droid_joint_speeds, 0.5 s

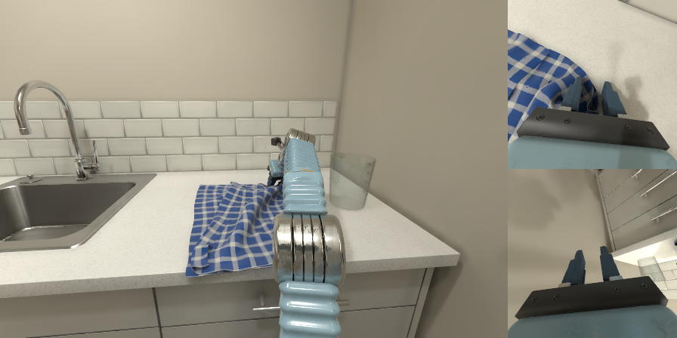R joints -36 10 35 83 -23 69 16, 306 139 990, 37 53 -76, -82 58 0, 30. L joints 25 2 -51 58 -21 64 -154, 124 800 931, -12 65 -75, 98 17 0, 38. Torso joints 253. Camera -20 94 1203, 9 95 -29, 100 -9 0

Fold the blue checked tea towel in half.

[0.00, 0.00, 0.00, 0.00, 0.00, 0.00, 0.00, 0.68, 0.03, 0.03, -0.01, -0.03, 0.05, 0.02, -0.03, 1.00, 0.000]
